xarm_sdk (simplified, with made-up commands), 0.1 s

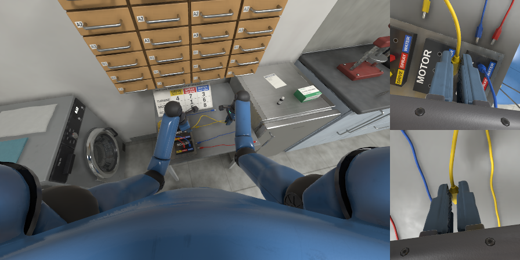R 572 -243 65, -4 13 -99, 99 15 -2, 12. L 487 17 139, 12 -26 -96, -95 -30 -3, 12. Base. Camera 97 -3 794, 50 -2 -86, -4 -100 0
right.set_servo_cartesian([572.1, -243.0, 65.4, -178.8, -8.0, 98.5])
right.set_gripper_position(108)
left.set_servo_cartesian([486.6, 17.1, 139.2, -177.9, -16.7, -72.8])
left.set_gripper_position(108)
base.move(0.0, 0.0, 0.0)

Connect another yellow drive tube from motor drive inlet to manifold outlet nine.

right.set_servo_cartesian([560.3, -205.2, 71.7, -178.3, -16.2, 97.9])
right.set_gripper_position(0)
left.set_servo_cartesian([470.8, 32.4, 169.2, -178.0, -25.8, -71.8])
left.set_gripper_position(0)
base.move(0.1, 0.0, 0.0)
